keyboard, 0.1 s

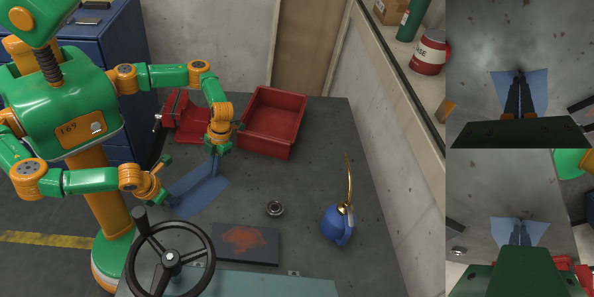R -142 755 523, 32 89 33, -71 0 70, 3. L -32 756 633, -12 99 -11, 69 0 -72, 3. Camera 771, 0 72 70, 100 0 0

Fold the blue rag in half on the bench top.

R> d1 r10 x3 L> d1 r11 x3
